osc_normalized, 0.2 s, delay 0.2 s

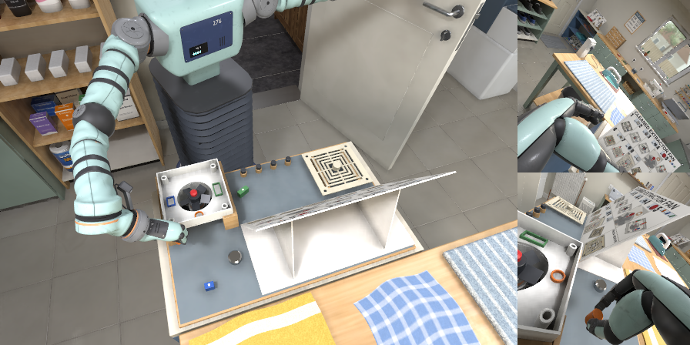R 626 -392 967, -12 12 -99, 68 74 0, 5, tips 13 25 104, 14 49 105, 6 37 56. L 468 415 1278, 31 -95 -10, -86 -32 40, 81, tips 13 10 103, 18 -89 104, 3 -89 105. Base. Camera 984 -410 1630, -49 34 -80, 58 82 -1

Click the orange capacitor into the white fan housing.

[-0.098, 0.164, 0.042, 0.005, 0.007, 0.192, 1.00, 0.006, 0.001, 0.002, 0.000, 0.000, 0.000, 0.000, 0.000, -0.009, -0.002, -0.001, 0.001, 0.000, 0.000, 0.000, -1.00, 0.000, 0.000, 0.000, 0.000, 0.000, 0.000, 0.000, 0.000, 0.000, 0.000, 0.000, 0.000]
